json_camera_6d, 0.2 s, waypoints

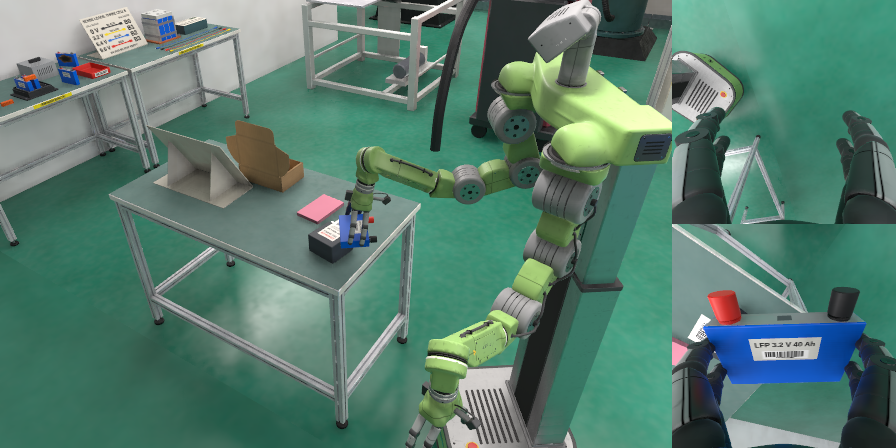R 60 12 1707, -19 81 56, 4 57 -82, 126, tips 19 -78 144, 18 81 142, -18 80 143, -18 -77 144. L 226 469 1170, 4 82 58, -74 41 -53, 126, tips 18 74 147, 18 -74 147, -18 -74 146, -18 74 146. Base. Camera 1182, -3 -82 -58
{"right": {"position": [0.060, 0.012, 1.707], "rotation": [0.982, 0.131, 0.136, 0.036, 0.575, -0.817], "gripper": 0.126, "thumb": [0.019, -0.078, 0.144], "index": [0.018, 0.081, 0.142], "middle": [-0.018, 0.080, 0.143], "ring": [-0.018, -0.077, 0.144]}, "left": {"position": [0.226, 0.469, 1.170], "rotation": [0.671, 0.409, -0.618, -0.741, 0.410, -0.533], "gripper": 0.126, "thumb": [0.018, 0.074, 0.147], "index": [0.018, -0.074, 0.147], "middle": [-0.018, -0.074, 0.146], "ring": [-0.018, 0.074, 0.146]}, "base": [0.000, 0.000, 0.000]}

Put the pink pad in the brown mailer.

{"right": {"position": [0.060, 0.010, 1.706], "rotation": [0.982, 0.132, 0.136, 0.036, 0.574, -0.818], "gripper": 0.126, "thumb": [0.019, -0.043, 0.151], "index": [0.018, 0.020, 0.149], "middle": [-0.018, 0.016, 0.148], "ring": [-0.018, -0.013, 0.148]}, "left": {"position": [0.226, 0.469, 1.170], "rotation": [0.671, 0.409, -0.618, -0.741, 0.409, -0.533], "gripper": 0.126, "thumb": [0.018, 0.074, 0.147], "index": [0.018, -0.074, 0.146], "middle": [-0.018, -0.074, 0.146], "ring": [-0.018, 0.074, 0.146]}, "base": [-0.022, -0.059, 0.007]}
